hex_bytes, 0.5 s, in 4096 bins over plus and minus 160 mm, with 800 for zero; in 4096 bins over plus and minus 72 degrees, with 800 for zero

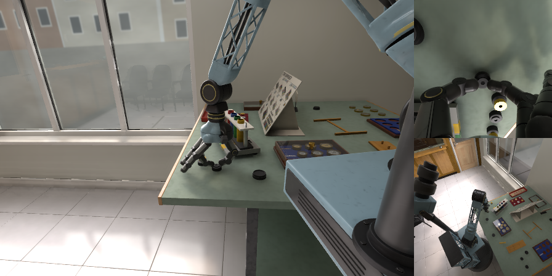R 15 423 770, -3 100 -1, -98 -3 -19, 15, tips 0 -20 158, 30 124 157, 0 18 161, -30 121 160. Base. Camera 441, -2 38 93, 100 5 0

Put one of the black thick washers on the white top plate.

7FF8047DC800800800FF880083D7DD80075887980079B7D880075088A800800800
